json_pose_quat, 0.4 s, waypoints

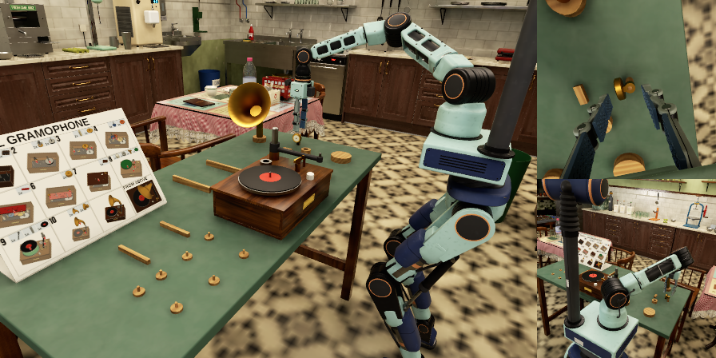R 624 -118 92, 0 0 -100, -3 -100 0, 49. Base. Camera -4 1244 530, 45 -79 -42, -86 -50 3
{"arm": {"position": [0.624, -0.118, 0.092], "rotation": [0.000, 1.000, -0.015, -0.001], "gripper": 0.049}, "base": [0.000, 0.000, 0.000]}

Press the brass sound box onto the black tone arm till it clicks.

{"arm": {"position": [0.626, -0.117, 0.083], "rotation": [0.001, 1.000, -0.016, 0.001], "gripper": 0.044}}
